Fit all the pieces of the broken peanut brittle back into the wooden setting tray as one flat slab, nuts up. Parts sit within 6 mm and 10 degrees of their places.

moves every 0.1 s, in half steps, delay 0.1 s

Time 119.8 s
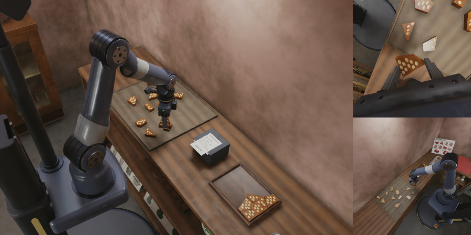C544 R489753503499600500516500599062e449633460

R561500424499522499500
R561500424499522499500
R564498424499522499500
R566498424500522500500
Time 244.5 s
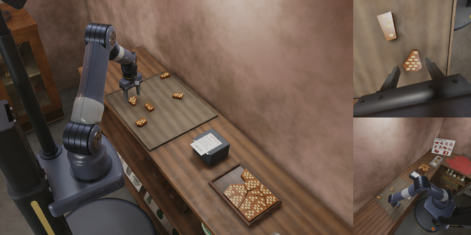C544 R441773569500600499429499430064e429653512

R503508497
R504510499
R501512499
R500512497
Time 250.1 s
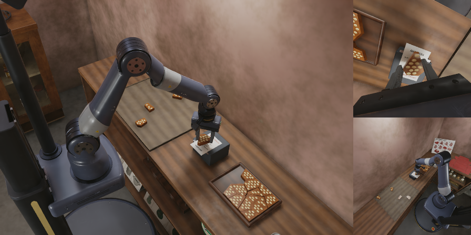C544 R529753476500600500405500531048e466640460

R562502428501520499500
R565504428499520499500
R562506431499520499500
R559510437499520499500
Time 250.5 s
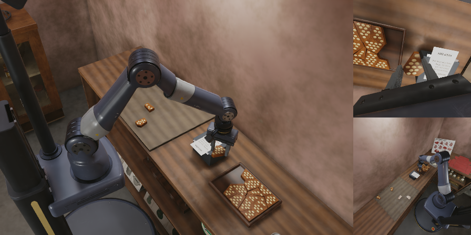C544 R543754460500600500411500546048e475646453

R554516443500518500500
R548524452500514500500
R536532459499512499500
R524538470499510499500
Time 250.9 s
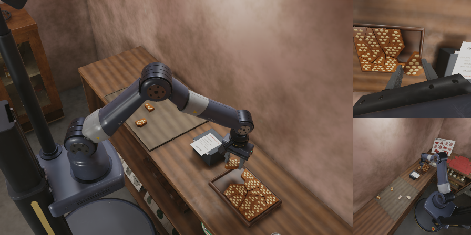C544 R555758448499600500418499557048e484655447

R514538482500506497500
R506534492501504499500
R501528499500504500500
R499522501
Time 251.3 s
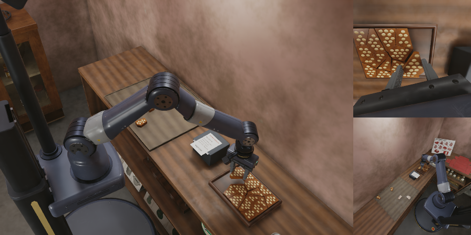C544 R559766443500600500421500562048e489661445

R499514501
R499510501
R500508500
R499506499
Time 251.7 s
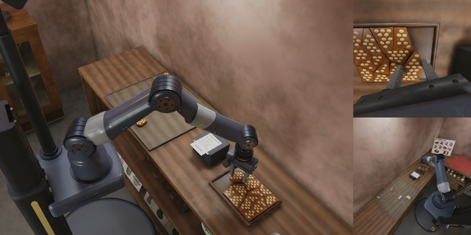C544 R559771443500600499422500563048e490664445

hold
R496500498
hold
hold
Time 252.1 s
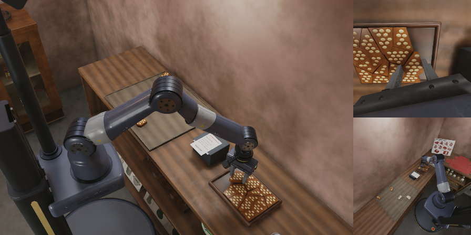C544 R559772443500600499422500563048e490664445

hold
hold
hold
R497498503
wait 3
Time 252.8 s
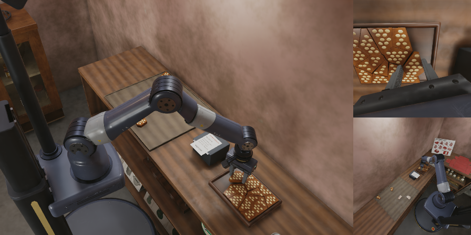C544 R559772444500600499422500563048e490664445

R499500501
hold
R499502501
R500502500
R500504500
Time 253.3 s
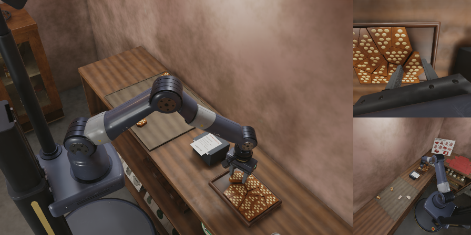C544 R559772444500600499422500563048e490664445

R497504500
R497506500
R497508500
R499508499
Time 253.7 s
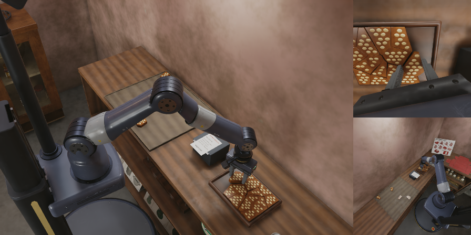C544 R559774444500600499422500563048e491665445

R500506497
hold
R500500497
R500498497
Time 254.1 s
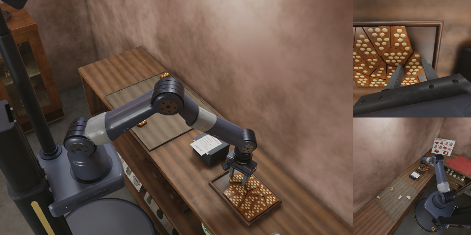C544 R559775444500600499422500563048e492666445

R500498497
hold
hold
hold
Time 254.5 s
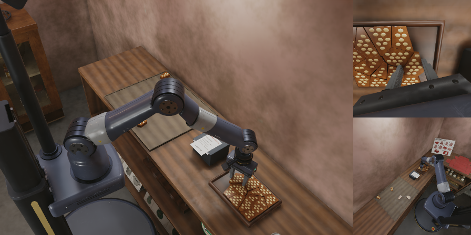C544 R560775443500600499422500563048e492666445

R500498500500498500509
R501496501
R500496500
hold
R499498499
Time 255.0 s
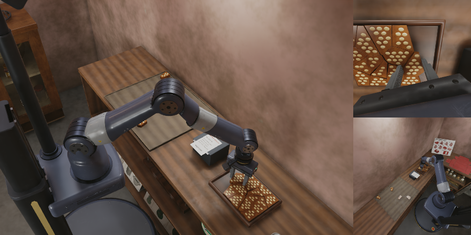C544 R560775443500600499422500562048e492667445

R499498499500500500514
R499498499500500500509
hold
hold
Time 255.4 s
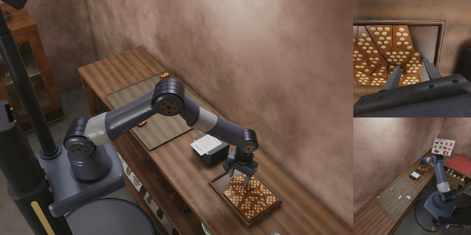C544 R560775443500600499422500562057e492667445

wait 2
R499494501
R500488500
R500480500
R497472500
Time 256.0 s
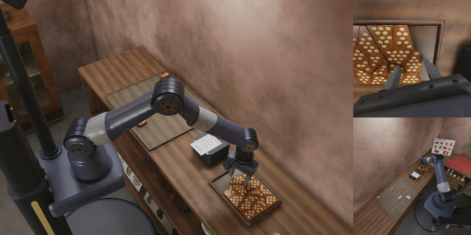C544 R560773443500600499422500562057e492666445

R496466501500496500500
R493464501500490500500
R490466507500482500500
R485468513500476500500
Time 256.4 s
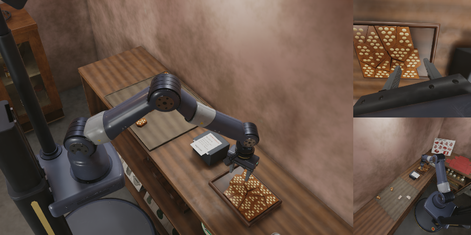C544 R560766443500600499418500558057e489662445

R478468517500472500500
R471470521500470500508
R466476525500468500500
R466480528500464500500
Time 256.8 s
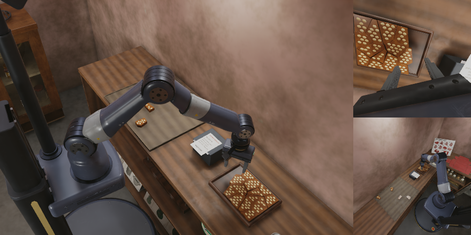C544 R555760448500600499408500538065e484656447

R465484526500464500500
R463486525501464501500
R462488526501464501500
R463488528500464500500
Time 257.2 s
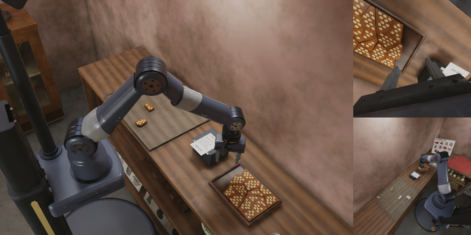C544 R547757454500600500401500511065e479650450

R465492526500466500500
R465494526500466500500
R469496525500466500500
R469498525501464501500
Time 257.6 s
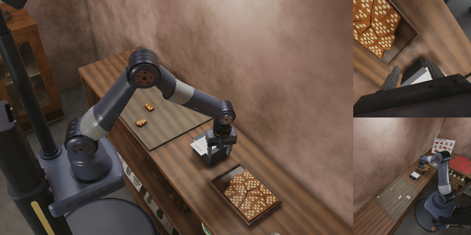C544 R539755460500600499401500484065e473645453

R469498525501464501500
R466498525500466500500
R466498525500464500500
R469498525500464500500
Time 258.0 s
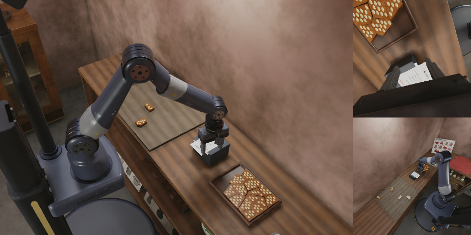C544 R532755466500600499409500458065e469642455

R470498524500464500500
R470500524500466500500
R470500524501466501500
R468498524501464501500
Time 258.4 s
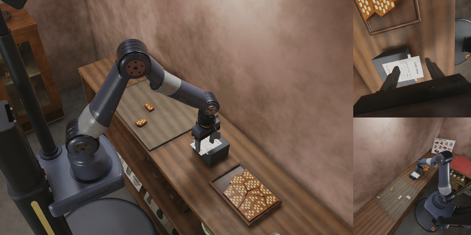C544 R526755471500600499424500435065e465640458

R468498524500464500500
R469498522500464500500
R469498522500464500500
R470500524500466500500
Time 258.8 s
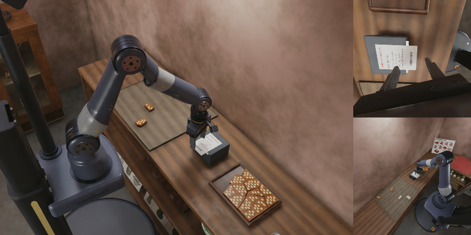C544 R519755477500600500445500416065e461637460

R470500524500466500500
R472500523501464501500
R473500521501464501500
R473500521500466500500
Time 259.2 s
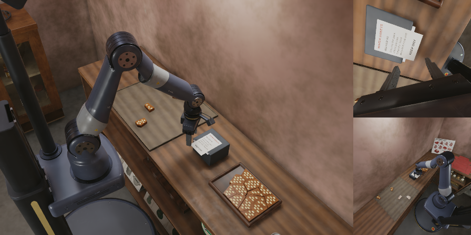C544 R513755482500600500470500405065e458636462

R472498523500466500500
R472498523500464500500
R469498520500464500500
R469500520500466500500
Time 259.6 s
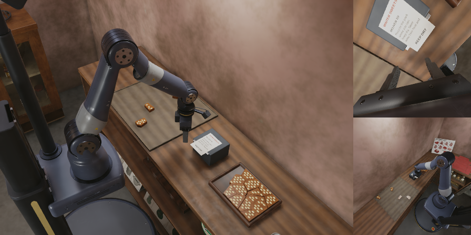C544 R507755487500600499497499400065e455634464

R468500521501466501500
R469500522501464501500
R472500523500464500500
R472500523500464500500
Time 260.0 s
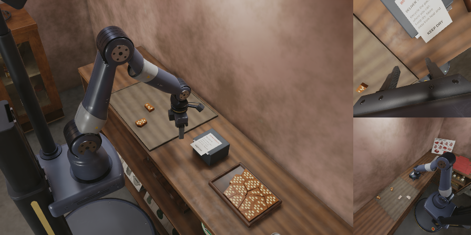C544 R500755492500600500524500403065e451633466

R472498523500464500500
R472500520500466500500
R471500521500466500500
R472500523501464501500
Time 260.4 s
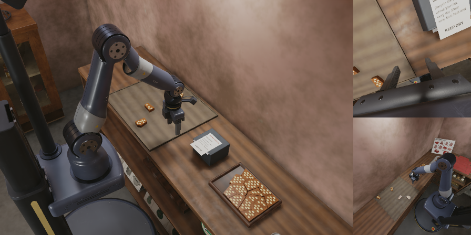C544 R494756497500600499549499413065e448632468

R472500523501464501500
R471500521500466500500
R469498520500466500500
R469496522500464500500
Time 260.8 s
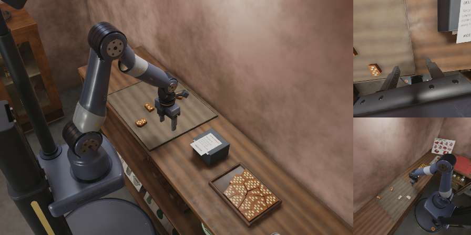C544 R487756502500600499571499430065e445632470

R468498524500464500500
R468500524500464500500
R469500525501464501500
R469500525501466501500
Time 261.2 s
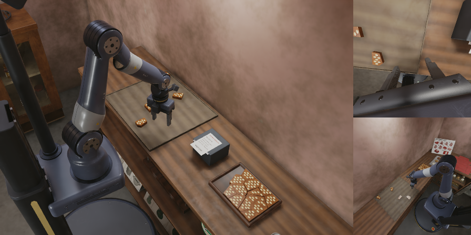C544 R480756508501600499588499452065e442631472

R469500522500466500500
R468502524500464500500
R466502525500464500500
R468504524501466501500
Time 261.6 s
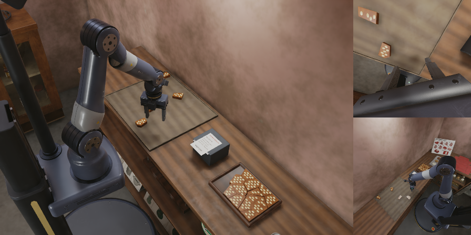C544 R473756514501600499598499478065e439631474

R466504525501464501500
R465506526500464500500
R466508528500464500500
R467510527500466500500
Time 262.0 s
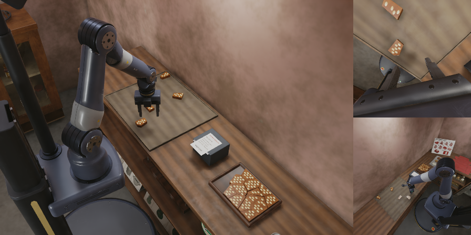C544 R466757520501600499600499505065e436631477

R466514525501468501500
R468516524501468501500
R473520521500472500500
R476522519500476500500
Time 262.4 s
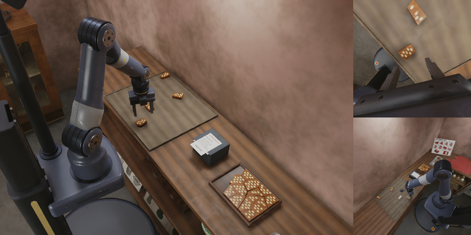C544 R459761526500600500595500530065e435633482

R482520513501478501500
R488520508501482501500
R493520504500486500500
R496520501500488500500
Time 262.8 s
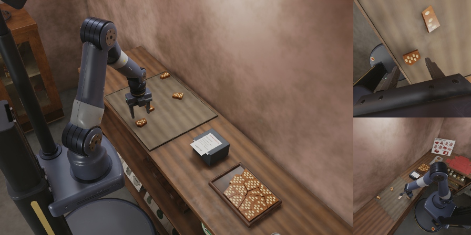C544 R455766529500600500590500545065e435635487

R497518497500492500500
R500518497
R500516497
R501514499
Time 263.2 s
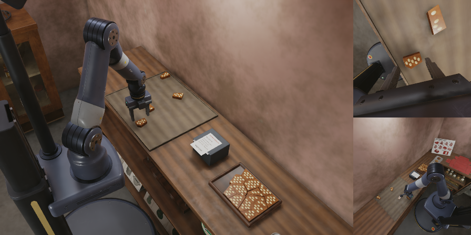C544 R455770529500600499587500549065e436638491

R501510499
R501508499
R500506497
hold
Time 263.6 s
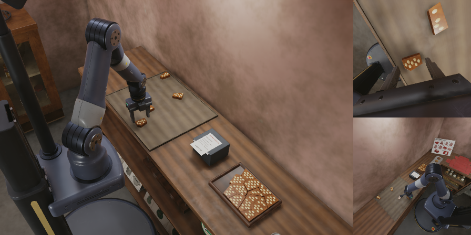C544 R455773529500600499587500549065e437639493

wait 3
R501500499
hold
R500500497
hold
hold
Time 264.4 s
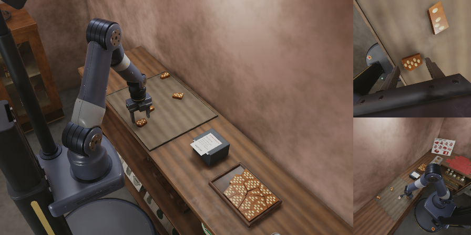C544 R455773528500600499587500549065e437640493

hold
R501502499
R503506500
R500510500500498500500
R500512500
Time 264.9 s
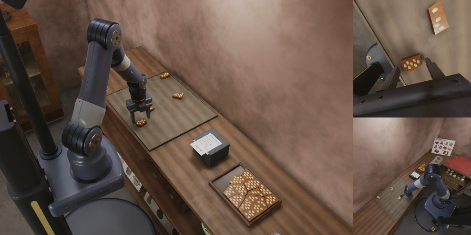C544 R455774529500600499587500549065e438640494

R499514499
R499514499
R499510499
R500506500
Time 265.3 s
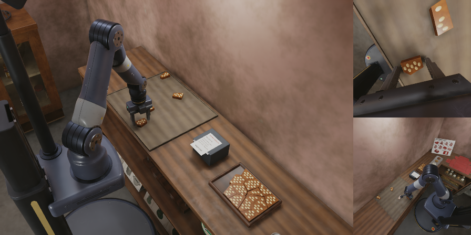C544 R455777529500600499587500549065e439642496

hold
R500500497
R500498497500500500495
hold
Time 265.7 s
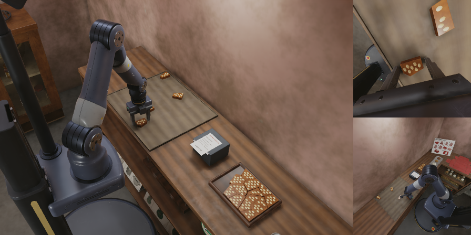C544 R455778529500600499587500549065e439643497

R500500497500500500495
R500500497
R500498497500500500495
hold
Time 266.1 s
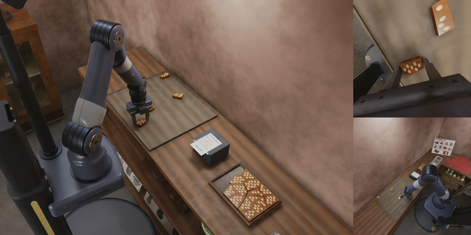C544 R455778529500600499587500549052e439643497

R500500500501500501495
R500500500
hold
hold
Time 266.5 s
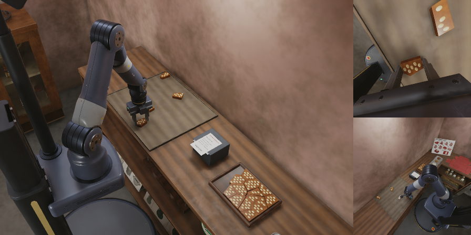C544 R455778529500600499587501550051e439643497

R500494497
R500488497
R500480497
R500472497
R503462497
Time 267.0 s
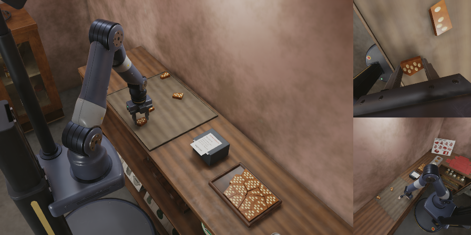C544 R455776529500600499587501549051e439641495

R504456496
R512448489
R524444481
R540446470
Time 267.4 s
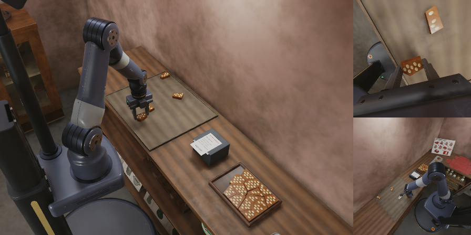C544 R456766528500600500587500549051e436636488

R556450461
R568460453499498499500
R574472450
R576482447
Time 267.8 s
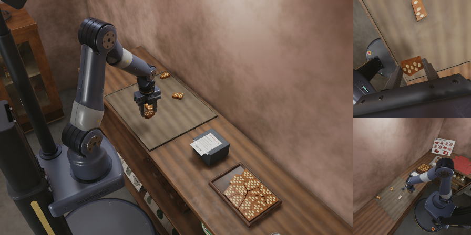C544 R468756520500600500587500550051e437631477

R579488445500498500500
R579494445
R582498445
R584500446499498499500
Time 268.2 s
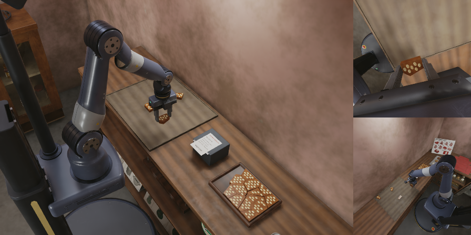C544 R485753508499600500586501551051e443631471

R582502448
R583500449500498497500
R581498449
R576498447
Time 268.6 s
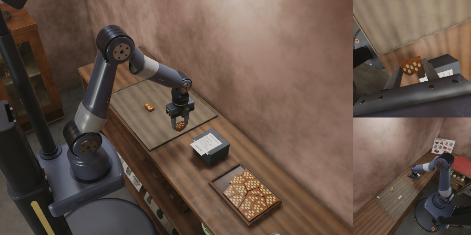C544 R504753497500600500585500552051e452634468

R575500446500498500500
R574502445
R575504446499498499500
R574502447
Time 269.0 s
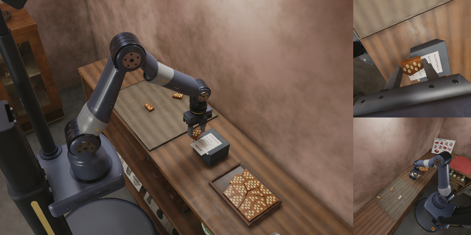C544 R521753485499600500585500553051e462638464

R574500447
R576502447500498500500
R578504446
R578508446
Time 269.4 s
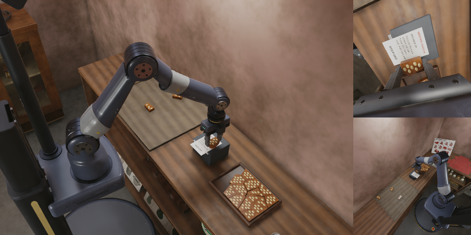C544 R538754474499600500584501554051e472645459

R575514449500498497500
R566522457
R559526464
R547532471
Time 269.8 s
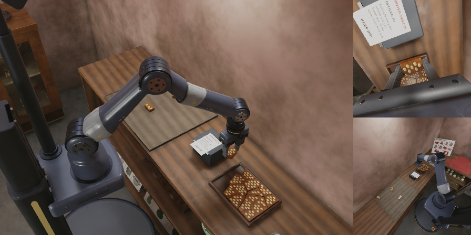C544 R554757463500600500583500555051e483654454

R531534480
R516536488
R506532495
R500526497
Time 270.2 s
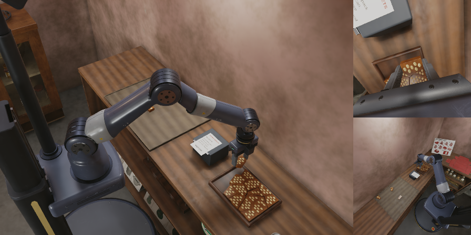C544 R562765458500600500583500555051e490663452

R497520497
R497516497
R497512497
R499506499
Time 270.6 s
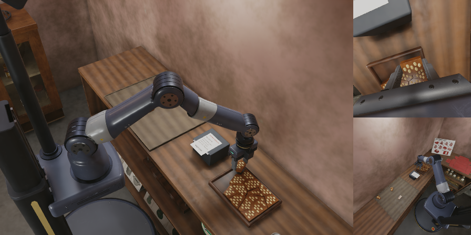C544 R563770457500600500583500555051e491666452

R499504501
R499502501
hold
hold
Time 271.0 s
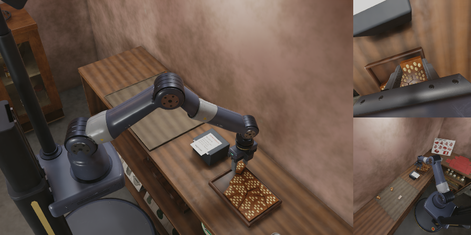C544 R563772457500600500583500555051e492667452

hold
hold
hold
R497498500
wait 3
R497500500500498500500
R497502503
R497502503
